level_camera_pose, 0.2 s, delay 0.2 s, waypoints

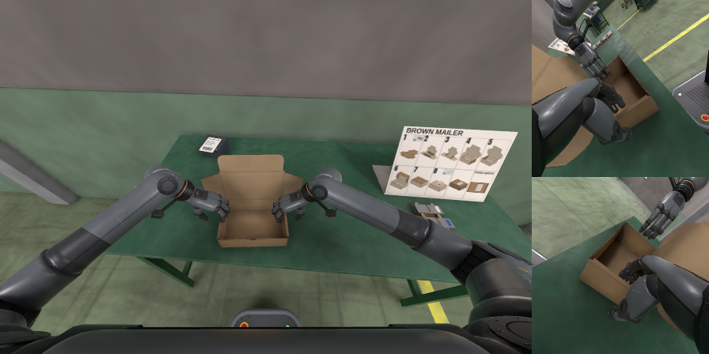R 85 605 323, 0 100 0, -100 0 -4, 50, tips 17 14 124, 27 80 124, 6 80 124, -16 80 121. L -183 562 302, 0 100 0, -100 0 -3, 40, tips 16 -18 124, 26 -75 125, 6 -75 125, -15 -75 121. Base. Head 0 49. Camera 667, 0 75 66, 100 0 0
R521651331500600500400500496050t500500500i500500500m500500500r500500500 L454640326500600500400500497040t500500500i500500500m500500500r500500500 B500500500 E500500

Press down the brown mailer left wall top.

R521651331501600500400501496050t500499499r500501500 L453640326500600499400500497040m500500499r500501500 E499500
